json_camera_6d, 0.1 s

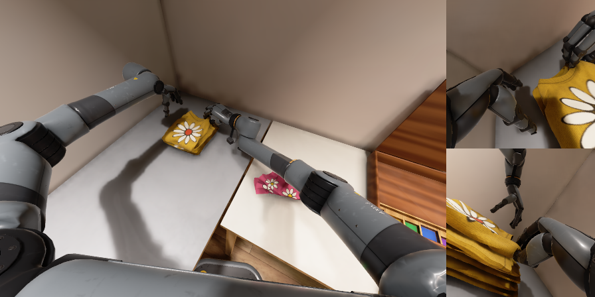R -67 -138 779, -55 9 83, -54 -79 -28, 8, tips 17 34 124, 25 59 125, 6 59 125, -14 58 121. L -230 -190 772, 2 64 76, -37 72 -59, 88, tips 17 5 124, 28 -98 126, 6 -101 124, -17 -100 121. Base. Camera 1372, 0 -63 -78
{"right": {"position": [-0.067, -0.138, 0.779], "rotation": [-0.632, 0.603, -0.487, -0.543, -0.793, -0.278], "gripper": 0.008, "thumb": [0.017, 0.034, 0.124], "index": [0.025, 0.059, 0.125], "middle": [0.006, 0.059, 0.125], "ring": [-0.014, 0.058, 0.121]}, "left": {"position": [-0.230, -0.190, 0.772], "rotation": [0.930, 0.270, -0.250, -0.368, 0.715, -0.594], "gripper": 0.088, "thumb": [0.017, 0.005, 0.124], "index": [0.028, -0.098, 0.126], "middle": [0.006, -0.101, 0.124], "ring": [-0.017, -0.100, 0.121]}, "base": [0.000, 0.000, 0.000]}

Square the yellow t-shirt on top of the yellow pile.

{"right": {"position": [-0.066, -0.137, 0.780], "rotation": [-0.631, 0.604, -0.487, -0.543, -0.792, -0.279], "gripper": 0.000, "thumb": [0.018, 0.046, 0.120], "index": [0.024, 0.053, 0.123], "middle": [0.006, 0.056, 0.124], "ring": [-0.014, 0.054, 0.121]}, "left": {"position": [-0.215, -0.196, 0.773], "rotation": [0.922, 0.295, -0.251, -0.387, 0.686, -0.617], "gripper": 0.082, "thumb": [0.017, 0.001, 0.125], "index": [0.028, -0.097, 0.125], "middle": [0.006, -0.096, 0.125], "ring": [-0.017, -0.095, 0.121]}, "base": [0.000, 0.000, 0.000]}
